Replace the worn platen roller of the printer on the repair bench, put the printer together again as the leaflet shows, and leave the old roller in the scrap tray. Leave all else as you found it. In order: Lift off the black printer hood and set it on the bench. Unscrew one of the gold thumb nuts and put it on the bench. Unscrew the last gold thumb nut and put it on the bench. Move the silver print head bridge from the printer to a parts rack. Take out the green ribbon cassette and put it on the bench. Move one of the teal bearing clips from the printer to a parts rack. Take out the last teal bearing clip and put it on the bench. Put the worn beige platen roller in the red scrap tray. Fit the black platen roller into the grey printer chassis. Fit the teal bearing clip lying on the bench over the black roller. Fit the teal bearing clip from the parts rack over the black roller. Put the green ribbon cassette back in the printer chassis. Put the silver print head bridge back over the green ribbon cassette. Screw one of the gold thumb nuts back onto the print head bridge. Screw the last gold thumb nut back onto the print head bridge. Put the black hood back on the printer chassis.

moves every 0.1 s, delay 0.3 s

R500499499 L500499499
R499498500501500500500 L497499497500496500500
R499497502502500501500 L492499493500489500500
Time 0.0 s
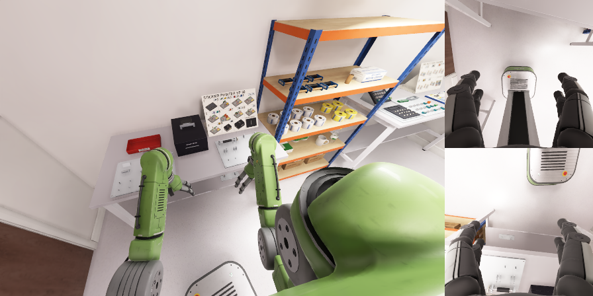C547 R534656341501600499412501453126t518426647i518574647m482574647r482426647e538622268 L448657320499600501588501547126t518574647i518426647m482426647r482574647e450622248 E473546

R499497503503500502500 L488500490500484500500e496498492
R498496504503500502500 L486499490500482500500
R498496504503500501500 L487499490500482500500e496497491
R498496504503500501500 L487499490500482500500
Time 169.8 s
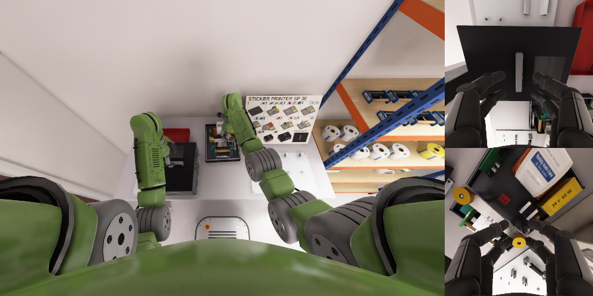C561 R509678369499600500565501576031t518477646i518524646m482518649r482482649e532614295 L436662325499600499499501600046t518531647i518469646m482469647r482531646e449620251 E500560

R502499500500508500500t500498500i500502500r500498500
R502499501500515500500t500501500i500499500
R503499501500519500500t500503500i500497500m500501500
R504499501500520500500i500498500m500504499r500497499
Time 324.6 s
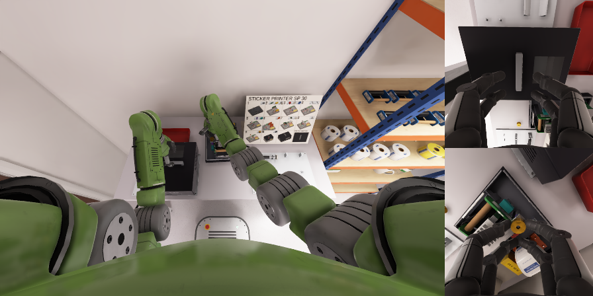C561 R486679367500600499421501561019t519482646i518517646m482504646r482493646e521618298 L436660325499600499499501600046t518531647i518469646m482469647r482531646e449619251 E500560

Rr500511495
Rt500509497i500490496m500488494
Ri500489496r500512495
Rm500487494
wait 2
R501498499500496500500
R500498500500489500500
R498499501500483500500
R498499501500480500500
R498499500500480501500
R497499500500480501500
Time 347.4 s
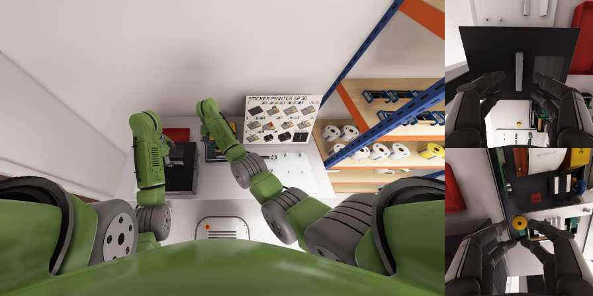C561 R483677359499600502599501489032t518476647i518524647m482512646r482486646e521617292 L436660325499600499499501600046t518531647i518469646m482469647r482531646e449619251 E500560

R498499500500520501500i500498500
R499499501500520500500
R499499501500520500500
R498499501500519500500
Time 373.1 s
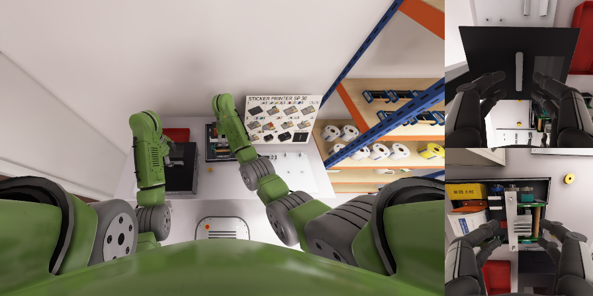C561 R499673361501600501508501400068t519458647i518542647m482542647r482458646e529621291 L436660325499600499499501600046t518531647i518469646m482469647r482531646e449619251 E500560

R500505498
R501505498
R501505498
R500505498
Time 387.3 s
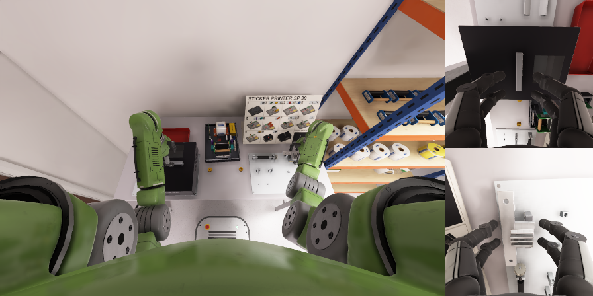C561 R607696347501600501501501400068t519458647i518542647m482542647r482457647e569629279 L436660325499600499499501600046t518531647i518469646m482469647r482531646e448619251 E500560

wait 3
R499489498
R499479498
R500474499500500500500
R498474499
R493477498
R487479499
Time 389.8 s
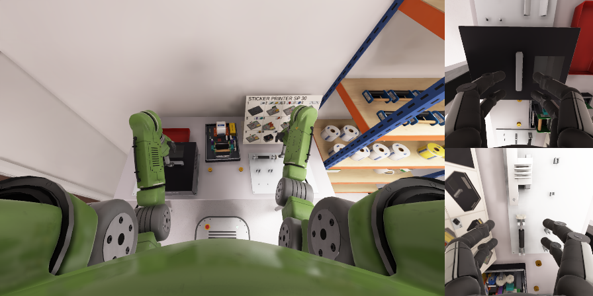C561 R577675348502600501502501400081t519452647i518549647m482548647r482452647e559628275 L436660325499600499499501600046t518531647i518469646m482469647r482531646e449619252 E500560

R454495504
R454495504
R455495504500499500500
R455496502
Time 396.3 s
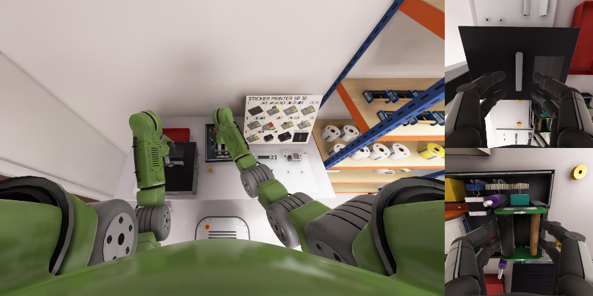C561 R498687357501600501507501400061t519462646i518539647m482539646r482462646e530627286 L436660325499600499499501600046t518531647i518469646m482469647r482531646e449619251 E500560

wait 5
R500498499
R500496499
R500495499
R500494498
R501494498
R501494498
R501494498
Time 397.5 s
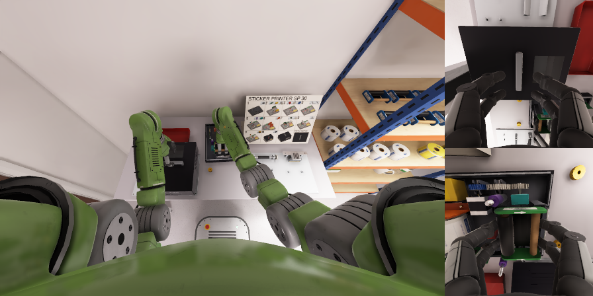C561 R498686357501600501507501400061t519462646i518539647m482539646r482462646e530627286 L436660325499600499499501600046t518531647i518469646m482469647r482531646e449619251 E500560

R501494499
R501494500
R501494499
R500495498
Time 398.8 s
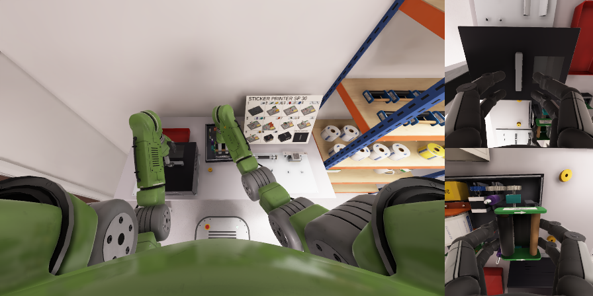C561 R499680352501600501507501400061t519462646i518539647m482539646r482462646e531628282 L436660325499600499499501600046t518531647i518469646m482469647r482531646e449619251 E500560

R504503465499501500500
R504504465499502500500
R504508466
R504512467500501500500
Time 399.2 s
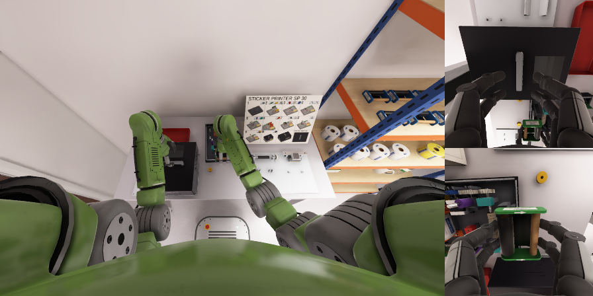C561 R501680339500600502505502400061t519462646i518539647m482539646r482462646e535633271 L436660325499600499499501600046t518531647i518469646m482469647r482531646e449619252 E500560

R504516468500501500500
R503518469
R503519469
R503519470499501500500
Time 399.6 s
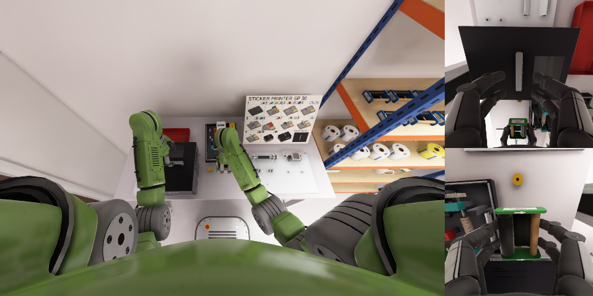C561 R503684325500600502503502400061t519462646i518539647m482539646r482462646e540637259 L436660325499600499499501600046t518531647i518469646m482469647r482531646e449619252 E500560

R504523475
R502525482
R501518490
hold
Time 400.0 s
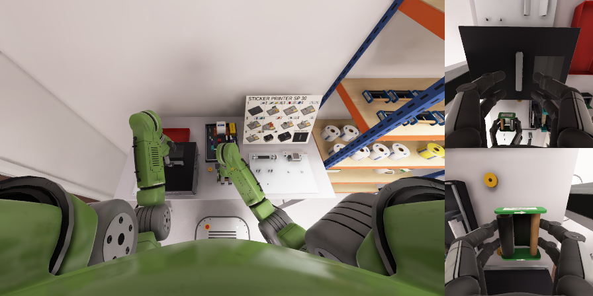C561 R504691313501600501502501400061t519462646i518539647m482539646r482462646e546640249 L436660325499600499499501600046t518531647i518469646m482469647r482531646e449619252 E500560

hold
hold
R500500499
R500501499
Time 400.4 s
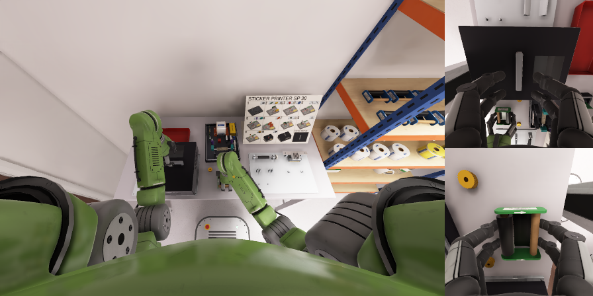C560 R504699309501600501502501400061t519462646i518539647m482539646r482462646e548641245 L436660325499600499499501600046t518531647i518469646m482469647r482531646e449619252 E500560

R500502499
R500502499
R500503499
R500503499
R500502499
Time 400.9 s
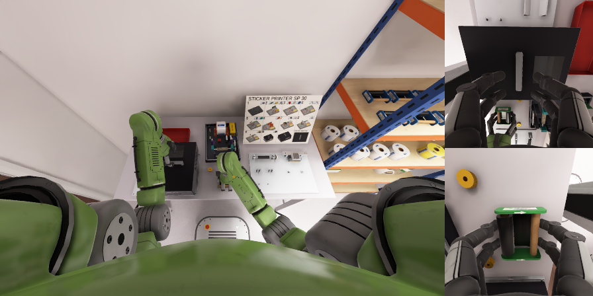C560 R504699309501600501502501400061t519462646i518539647m482539646r482462646e548642245 L436660325499600499499501600046t518531647i518469646m482469647r482531646e449619252 E500560

R500502499
R500502499
R500503499
R500503499
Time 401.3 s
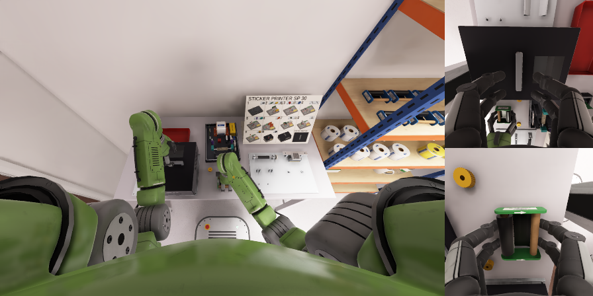C561 R504701309500600501502501400061t519462646i518539647m482539646r482462646e548642245 L436660325499600499499501600046t518531647i518469646m482469647r482531646e449619252 E500560

R501503499
R501503499
R500503499
R500499499
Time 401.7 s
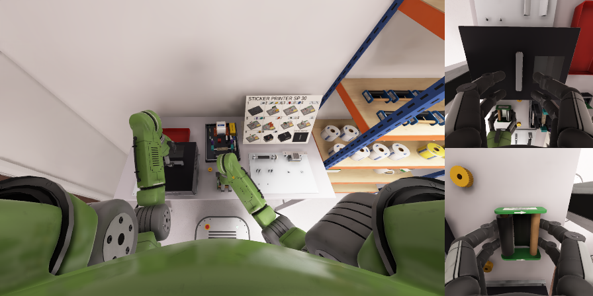C560 R504702309501600501502501400061t519462646i518539647m482539646r482462646e548642245 L436660325499600499499501600046t518531647i518469646m482469647r482531646e449619252 E500560

hold
hold
hold
hold
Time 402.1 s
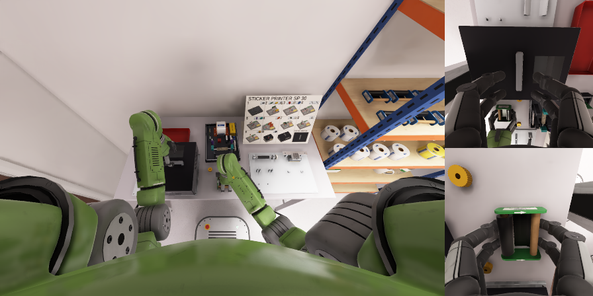C560 R504702309500600501502501400061t519462646i518539647m482539646r482462646e548642245 L436660325499600499499501600046t518531647i518469646m482469647r482531646e449619252 E500560

hold
Rt500515497i500478496m500477495r500522496
Rt500506499i500491499m500491499r500509499
Rt500499500i500501500m500501500r500499500
Rt500499500i500501500m500501500r500499500
Rt500499500i500501500m500501500r500499500
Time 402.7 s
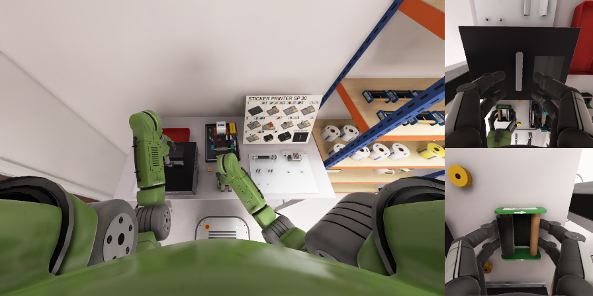C560 R504702309500600501502501400062t519461646i518540647m482539646r482461646e548642245 L436660325499600499499501600046t518531647i518469646m482469647r482531646e449619252 E500560

Rt500498500i500502500m500502500r500498500
Rt500495500i500505500m500505500r500495500
Rt500493500i500507500m500507500r500493500
Ri500505500m500505500
Rr500497500
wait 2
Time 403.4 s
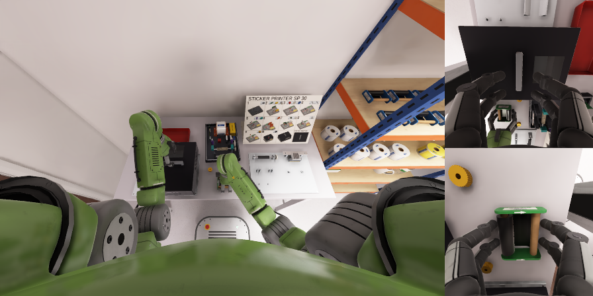C560 R504702309500600501502501400074t519455646i518545647m482545646r482455647e548642245 L436660325499600499499501600046t518531647i518469646m482469647r482531646e449619252 E500560

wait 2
R500492499
R500484499
R500480499
R500481499
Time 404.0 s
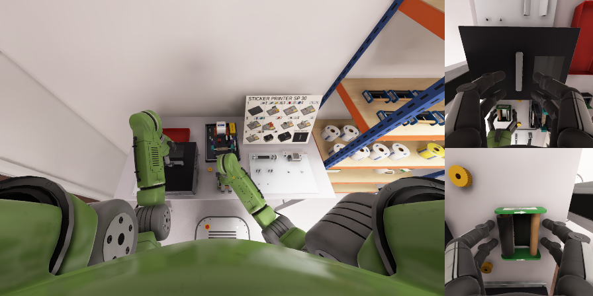C561 R504702309501600501502501400079t519452646i518548647m482547646r482453647e548642245 L436660325499600499499501600046t518531647i518469646m482469647r482531646e449619252 E500560

R500488499500500499500
R500495500
hold
hold
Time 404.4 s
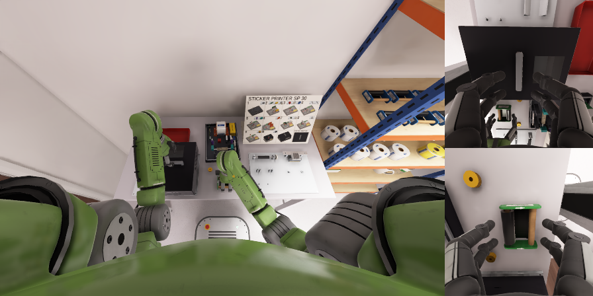C560 R504695309500600501502501400079t519452646i518548647m482547646r482453647e548641245 L436660325499600499499501600046t518531647i518469646m482469647r482531646e449619252 E500560

R503494506500508500500t500504500i500497500m500497500r500503500
R505489513500516500500t500509500i500492500m500491500r500509500
R506486517500519500500t500502500i500498500m500498500r500502500
R506486516500519500500t500506500i500491500m500491500r500509500
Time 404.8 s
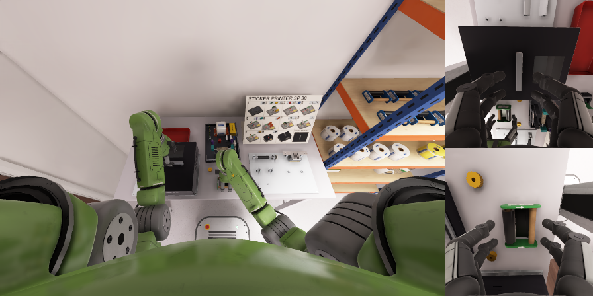C561 R504694309501600501501501400079t519452646i518548647m482547646r482453647e548641246 L436660325499600499499501600046t518531647i518469646m482469647r482531646e449619252 E500560

R505486516500519500500t500502500i500498500m500498500r500502500
R505486517501519500500t500505500i500495500m500495500r500505500
R505485517501519500500i500496500m500496500r500504500
R504485516500519500500t500510499i500484498m500485498r500515498
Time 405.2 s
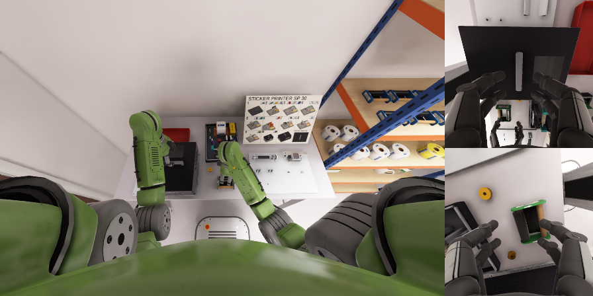C561 R506689316501600501474501403065t519459646i518540647m482540646r482460647e545640250 L436660325499600499499501600046t518531647i518469646m482469647r482531646e449619252 E500560

R504485516500519500500t500501500i500498500m500498500r500502500
R504486517500519500500t500499500
R504487518500519500500t500497501
R504489518500519500500
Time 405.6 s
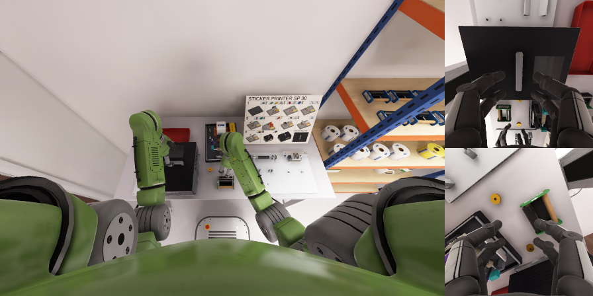C561 R508683323501600501449501414048t519467646i518531646m482531646r482469646e543638255 L436660325499600499499501600046t518531647i518469646m482469647r482531646e449619252 E500560

R504494519500519500500
R505498520500519500500
R506500521501519500500
R506501520501519500500
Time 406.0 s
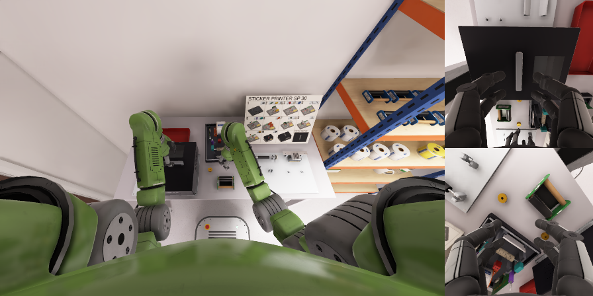C561 R509678331501600500428501431055t519464647i518536647m482535646r482465647e541637262 L436660325499600499499501600046t518531647i518469646m482469647r482531646e449619252 E500560

R506500520500519500500
R505499520500519500500
R505499520501519500500
R505500520501519500500
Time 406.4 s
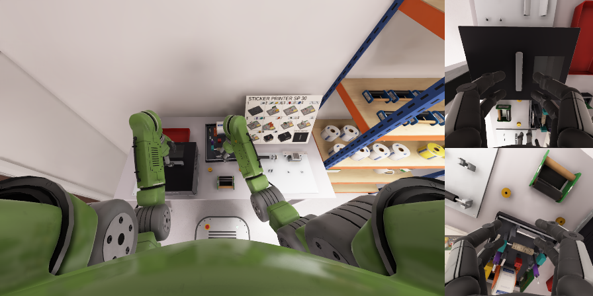C561 R511679340501600500412501453056t519464647i518536647m482535646r482465647e539636269 L436660325499600499499501600046t518531647i518469646m482469647r482531646e449619252 E500560

R505500521501519500500
R505500520500518500500
R503499512500511500500
hold
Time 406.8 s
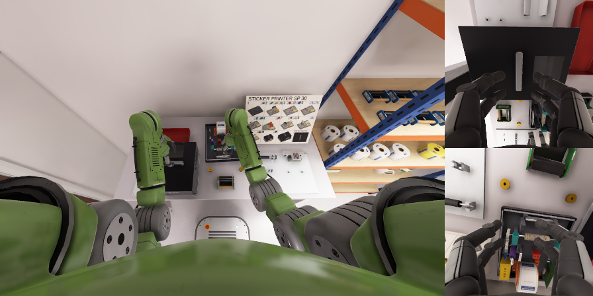C561 R513679349501600500402501479056t519464647i518536647m482535646r482465647e538634276 L436660325499600499499501600046t518531647i518469646m482469647r482531646e449619251 E500560

hold
R501499498501500500500
hold
hold
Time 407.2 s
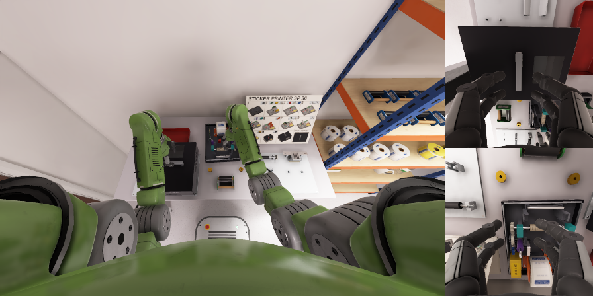C561 R514679353501600499400501492056t519464647i518536647m482535646r482465647e537632281 L436660325499600499499501600046t518531647i518469646m482469647r482531646e449619251 E500560

R500503500497500500500t500503500i500497500m500497500r500503500
R499505501494500500500t500509500i500492500m500492500r500508500
R499506501493500500500t500513500i500488500m500488500r500512500
R499506500493500500500t500513500i500488500m500488500r500512500
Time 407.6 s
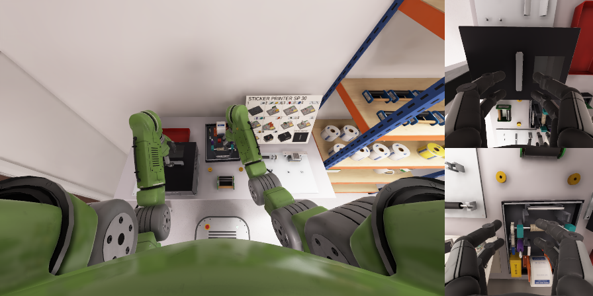C561 R514679353501600499400501493055t519464647i518536647m482535646r482465647e537633281 L436660325499600499499501600046t518531647i518469646m482469647r482531646e449619252 E500560

R499507500493500500500t500503499i500496499m500497499r500504499
R500506500493500500500t500509497i500488497m500488497r500512497
R500506500493500500500t500503500i500496500m500496500r500504500
R500506499493500500500t500506499i500493499m500493499r500507499
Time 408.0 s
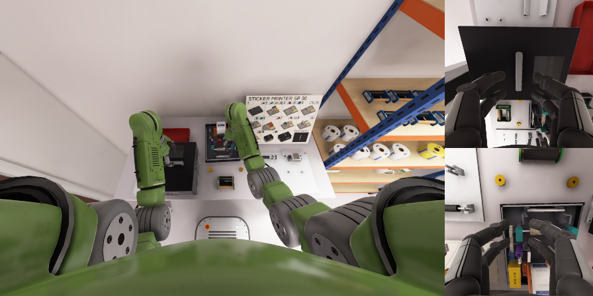C561 R513682353502599489400501493029t519478647i518524647m482523647r482477647e536630285 L436660325499600499499501600046t518531647i518469646m482469647r482531646e449619251 E500560

R500504499t500498501i500501501m500502501r500498501
R501501499498500500500m500502501r500498501
hold
Rm500501501
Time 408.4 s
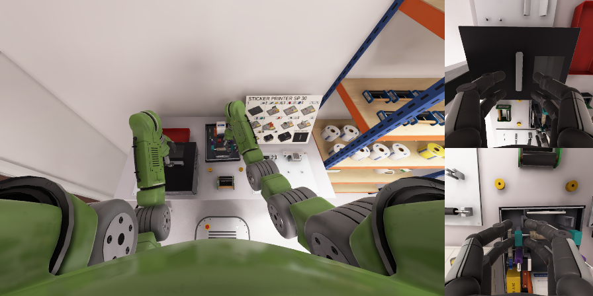C561 R513685354502598479400500493018t519483646i518517646m482517645r482483645e535627291 L436660325499600499499501600046t518531647i518469646m482469647r482531646e449619251 E500560

hold
hold
hold
R501501499
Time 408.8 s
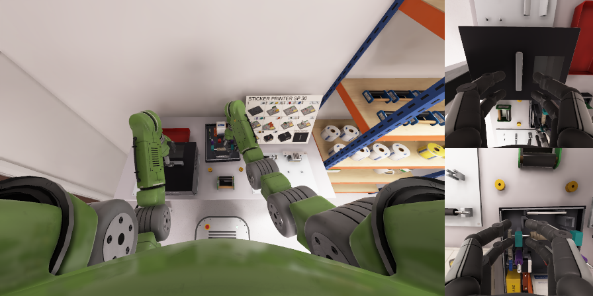C561 R513685354502598478400500493022t519481646i518519646m482520647r482481647e535626292 L436660325499600499499501600046t518531647i518469646m482469647r482531646e449619251 E500560

R501502499
R500502499
R500502499
R500502499
R501502498
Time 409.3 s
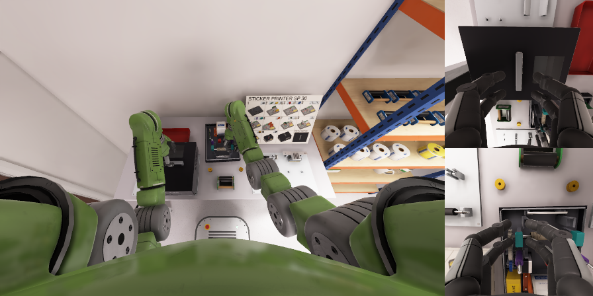C561 R513685354502598478400500492022t519481646i518519646m482520647r482481647e535626292 L436660325499600499499501600046t518531647i518469646m482469647r482531646e449619251 E500560

R501502498
R501502498
R501499499
hold
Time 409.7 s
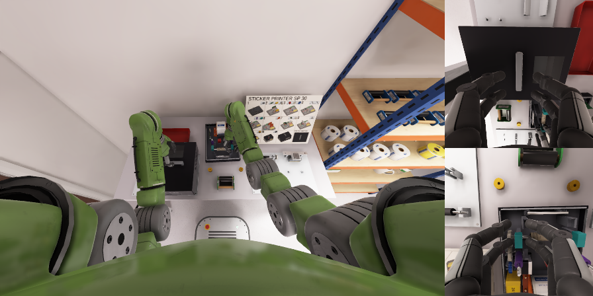C561 R513686354502598478400500492022t519481646i518519646m482520647r482481646e535626292 L436660325499600499499501600046t518531647i518469646m482469647r482531646e449619251 E500560

hold
hold
hold
hold
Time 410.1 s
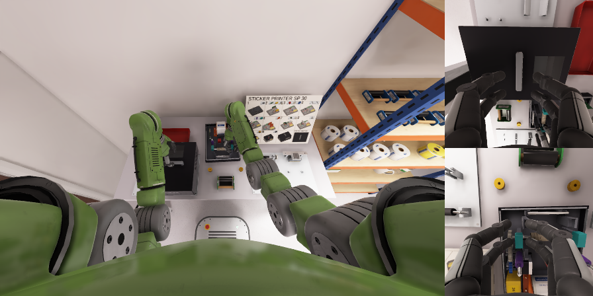C561 R513686354502598478400500492022t519481646i518519646m482520647r482481646e535626292 L436660325499600499499501600046t518531647i518469646m482469647r482531646e449619251 E500560

R500497497
R500494496
R501493496
R501493496
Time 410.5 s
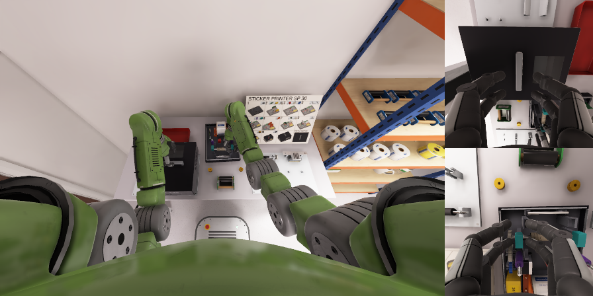C561 R513686354502598478400500493022t519481646i518519646m482520647r482481646e535626292 L436660325499600499499501600046t518531647i518469646m482469647r482531646e449619251 E500560

hold
hold
hold
hold
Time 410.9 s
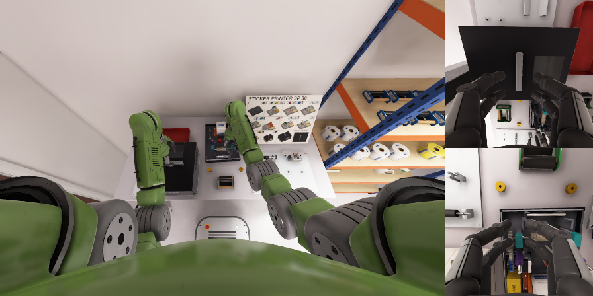C561 R513684352502598478400500493022t519481646i518519646m482520647r482481647e535627291 L436660325499600499499501600046t518531647i518469646m482469647r482531646e449619251 E500560

Rt500492503i500508503m500508502r500492502
Rt500476505i500526505m500525505r500474505
Rt500458503i500543503m500543503r500459503
Rt500460498i500544497m500544497r500459498
Rt500471495i500531495m500530494r500469495
hold
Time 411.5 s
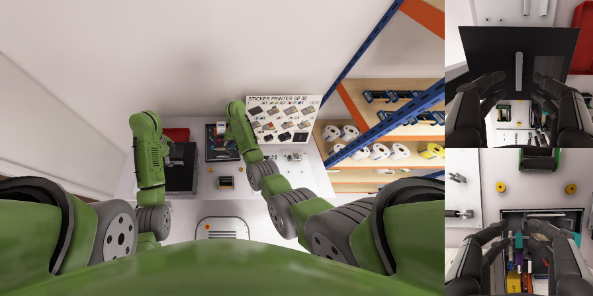C561 R513684352502598478400500492042t519471650i518528650m482529650r482471649e535626291 L436660325499600499499501600046t518531647i518469646m482469647r482531646e449619251 E500560

Rm500506498
Rt500497499
hold
Rt500505500i500498500m500496500r500502500
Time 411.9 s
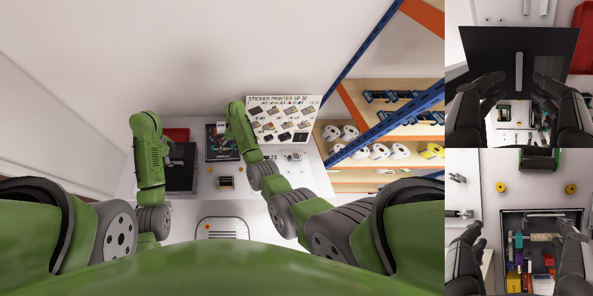C561 R513684352502598478400500492126t519428647i518572647m482571647r482429647e535626291 L436660325499600499499501600046t518531647i518469646m482469647r482531646e449619251 E500560

Rt500514500i500492500m500491500r500508500
Ri500489500m500488500r500511500
Rt500509500i500489500m500488500r500511500
Rt500506500i500490499m500488500r500510499
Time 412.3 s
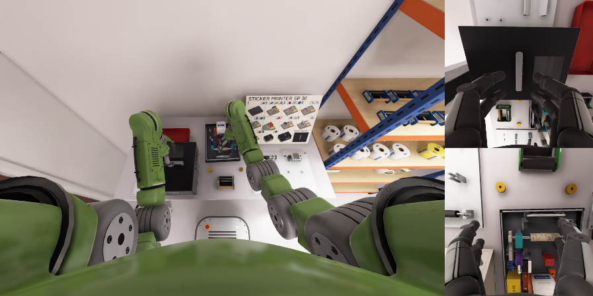C561 R513684352502598478400500492126t519427647i518573647m482573647r482427647e535626291 L436660325499600499499501600046t518531647i518469646m482469647r482531646e449619251 E500560

Ri500490499m500488500r500510499
Rt500504500i500489500m500488500r500511500
Rt500505500i500488499m500488497r500512499
Rt500507500i500488495m500488492r500512495
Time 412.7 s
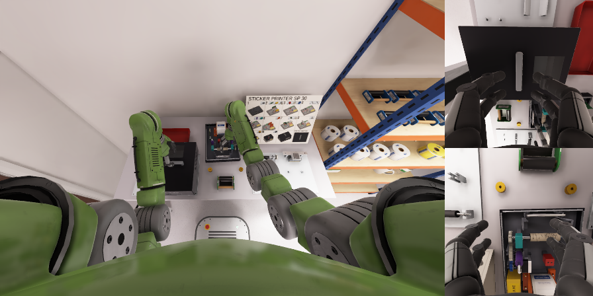C561 R513684352502598478400500492101t519442647i518559647m482557647r482441647e535626291 L436660325499600499499501600046t518531647i518469646m482469647r482531646e449619251 E500560

Rt500508500i500488490m500487486r500512490
Rt500509498i500487485m500488487r500513485
Rt500509495i500488489m500489492r500511489
Rt500509491i500489494m500490497r500511494
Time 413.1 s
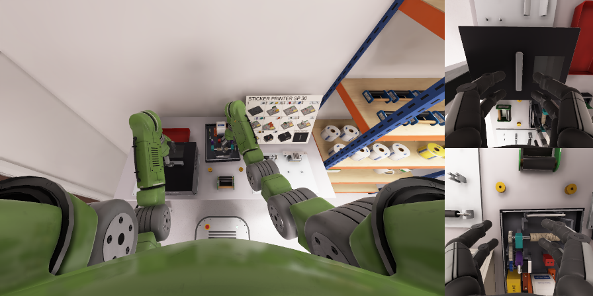C561 R513684352502598478400500492080t519448647i518544645m482541643r482456645e535626291 L436660325499600499499501600046t518531647i518469646m482469647r482531646e449619251 E500560

Rt500509488i500490498m500494499r500510498
Rt500511489i500495500m500495500r500505500
Rt500510493i500495500m500496500r500505500
Rt500510497
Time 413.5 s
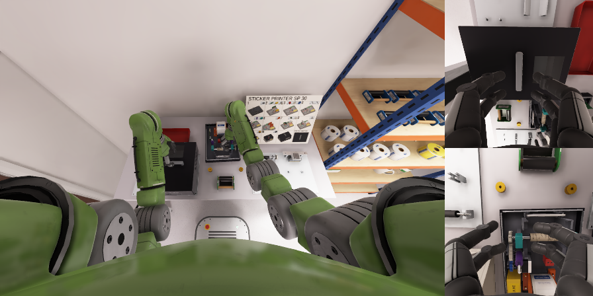C561 R513684352502598478400500493052t519460642i518528631m482527631r482471631e535626291 L436660325499600499499501600046t518531647i518469646m482469647r482531646e449619251 E500560

Rt500508499
Rt500502499i500498499m500498499r500502499
Rt500504498i500493497m500492497r500507497
Rt500502500i500501500m500501500r500500501
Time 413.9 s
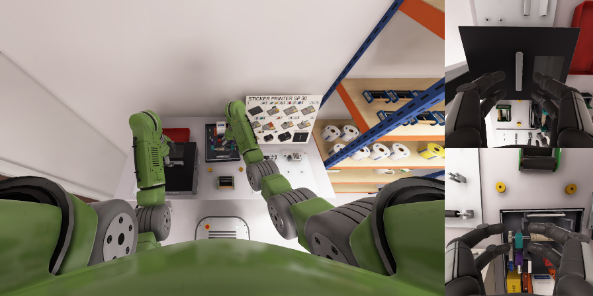C561 R513684352502598478400500492031t519474631i518521631m482521631r482478631e535626291 L436660325499600499499501600046t518531647i518469646m482469647r482531646e449619251 E500560

Rt500503499i500496498m500496498r500505498
Rt500500501i500503501m500504501r500497501
Rm500503501
Ri500503502
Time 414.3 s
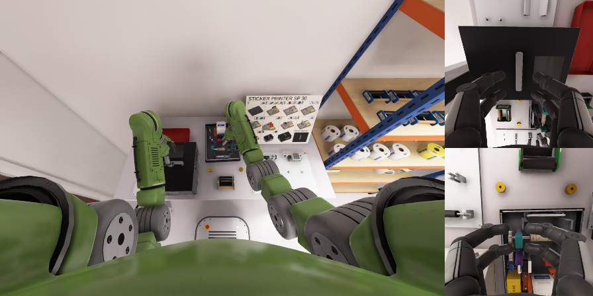C561 R513684352502598478400500493022t519479629i518517629m482517629r482483629e535626291 L436660325499600499499501600046t518531647i518469646m482469647r482531646e449619251 E500560

Rr500498501
R501502498
R501505497
R501507497501501499500
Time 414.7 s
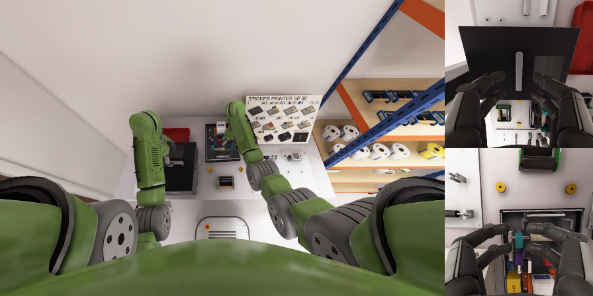C561 R513684352502598478400500492024t519480630i518520630m482520630r482480630e535626291 L436660325499600499499501600046t518531647i518469646m482469647r482531646e449619251 E500560

R500508497
R501508496
R501507496
R501505497
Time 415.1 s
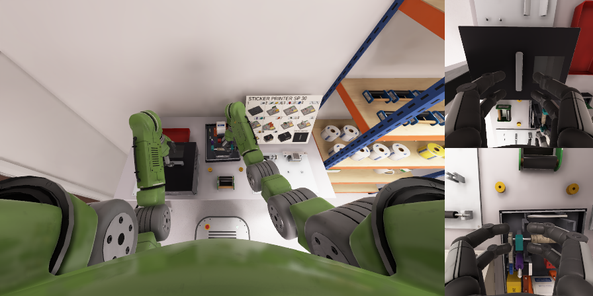C561 R513686352502598478400501493025t519479630i518520631m482520630r482480631e535627290 L436660325499600499499501600046t518531647i518469646m482469647r482531646e449619251 E500560

hold
hold
hold
hold
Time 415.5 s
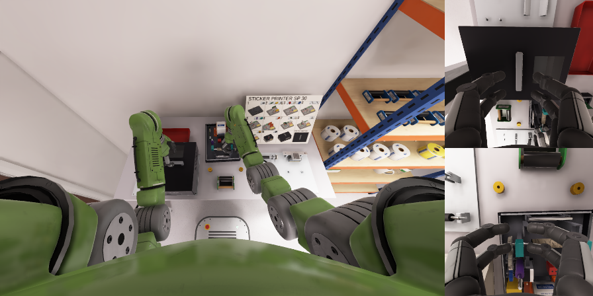C561 R514689351503598479400501493025t519479630i518520631m482520630r482480631e535629289 L436660325499600499499501600046t518531647i518469646m482469647r482531646e449619251 E500560

R501501499
hold
R501502499
hold
R500502498
R500502498
